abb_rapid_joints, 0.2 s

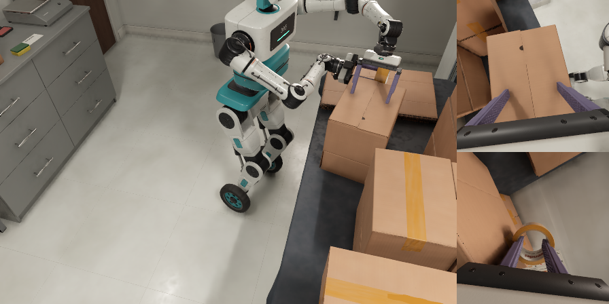R joints 59 -8 -93 88 -31 -90 121, 552 146 271, 99 10 0, -9 85 52, 49. L joints 104 7 -96 55 -64 78 -39, 572 -38 297, 3 -35 -94, -100 -7 0, 128. Torso joints 355. Base. Camera 862 -1326 1248, -44 54 -71, 81 58 -6
T_ROB_R: MoveAbsJ [58.7,-7.5,-92.8,87.6,-30.9,-89.9,120.8], vmax, fine, tool0;
T_ROB_R: g_MoveTo 49.0;
T_ROB_L: MoveAbsJ [103.8,7.3,-96.1,55.4,-63.5,78.1,-38.8], vmax, fine, tool0;
T_ROB_L: g_MoveTo 127.9;
Set_torso [355.1];
Set_base [0.0,0.0,0.0];

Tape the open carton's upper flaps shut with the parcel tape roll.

T_ROB_R: MoveAbsJ [60.2,-7.6,-90.8,89.8,-29.6,-90.8,116.8], vmax, fine, tool0;
T_ROB_R: g_MoveTo 80.3;
T_ROB_L: MoveAbsJ [103.5,7.2,-96.5,55.5,-64.0,77.7,-38.6], vmax, fine, tool0;
T_ROB_L: g_MoveTo 128.0;
Set_base [0.1,0.1,0.0];
